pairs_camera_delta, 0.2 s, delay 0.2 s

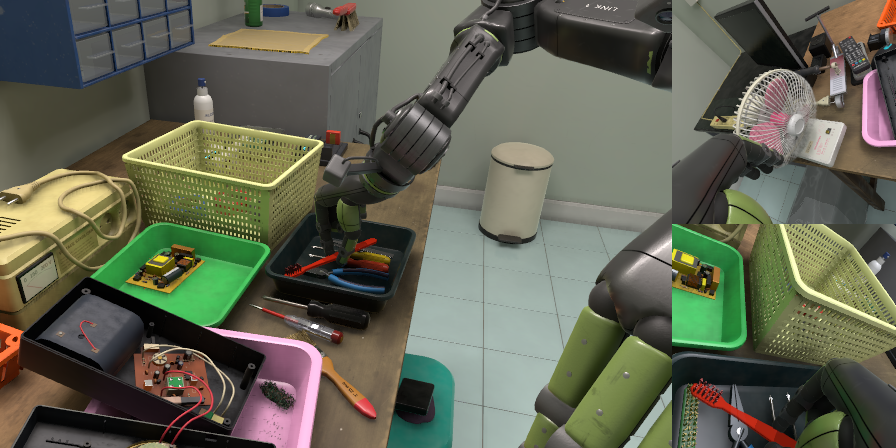R -1 40 795, -7 89 44, -64 -38 67, 3, tips 15 33 124, 16 57 126, 6 45 63, -10 43 56, -22 42 51. L 127 94 244, -4 88 47, 85 -22 48, 96, tips 15 12 123, 21 -106 124, 4 -106 125, -13 -107 122, -28 -104 102. Camera 437, 4 -88 -47

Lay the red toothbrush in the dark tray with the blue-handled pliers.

R: position x=+0 y=+0 z=+0 grip=+8 thumb thumb_x=+0 thumb_y=-4 thumb_z=+0 index index_x=-1 index_y=+9 index_z=+0 middle middle_x=+0 middle_y=-2 middle_z=+5 ring ring_x=+0 ring_y=-1 ring_z=+4 little little_x=+0 little_y=-1 little_z=+3 | L: position x=+0 y=+0 z=+0 rotation rx=+0.0 ry=+0.0 rz=+0.1
